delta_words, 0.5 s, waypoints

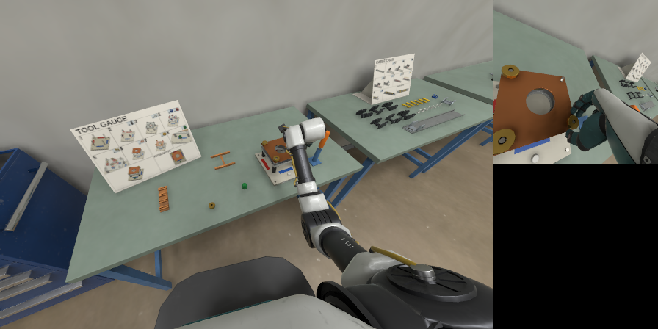R 241 537 559, 1 100 0, 29 0 96, 31, tips 14 24 124, 24 70 125, 6 69 125, -10 40 66, -22 39 60. Base. Head -12 48. Camera 1502, 0 75 66, 100 0 0

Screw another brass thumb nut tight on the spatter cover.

R right 0 ccw 37 tipleft 1 open 1t499499500i500500500m500500500r500500499l501500500 B500500500
